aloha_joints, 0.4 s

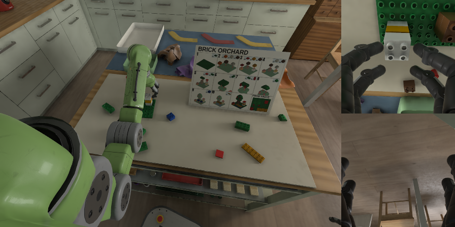R joints 52 -17 46 87 124 134 69, 306 -528 824, 3 -21 -98, 99 12 0, 126, tips 18 -74 147, 18 74 147, -18 74 147, -18 -74 147. L joints 19 9 62 47 50 -135 -39, 588 371 937, 19 8 -98, -33 95 1, 39, tips 18 27 146, 18 -28 147, -18 -26 146, -18 26 147. Torso joints 671. Base. Head 24 52. Camera 102 30 1511, 56 25 -79, 40 -92 0
[0.323, 0.162, 1.088, 0.812, 0.867, -2.360, -0.687, 0.31, 0.018, 0.027, 0.146, 0.018, -0.028, 0.147, -0.018, -0.026, 0.146, -0.018, 0.026, 0.147, 0.909, -0.302, 0.811, 1.521, 2.167, 2.340, 1.203, 1.00, 0.018, -0.074, 0.147, 0.018, 0.074, 0.147, -0.018, 0.074, 0.147, -0.018, -0.074, 0.147, 0.671, 0.000, 0.000, 0.000, 0.411, 0.909]

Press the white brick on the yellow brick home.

[0.326, 0.175, 1.144, 0.773, 0.914, -2.414, -0.646, 0.23, 0.018, 0.024, 0.146, 0.018, -0.022, 0.146, -0.018, -0.023, 0.146, -0.018, 0.021, 0.147, 0.908, -0.302, 0.811, 1.521, 2.167, 2.340, 1.203, 1.00, 0.018, -0.074, 0.147, 0.018, 0.074, 0.147, -0.018, 0.074, 0.147, -0.018, -0.074, 0.147, 0.671, 0.000, 0.000, 0.000, 0.413, 0.909]
